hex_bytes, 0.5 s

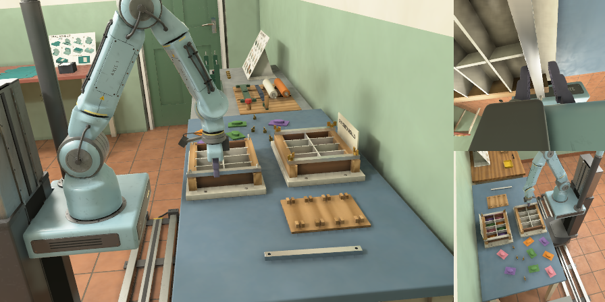R -67 528 1123, -1 100 0, 6 0 -100, 28. Base. Camera 603, -3 39 92, 100 7 0

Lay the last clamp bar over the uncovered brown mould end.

84984A6D28008008009BA800800800
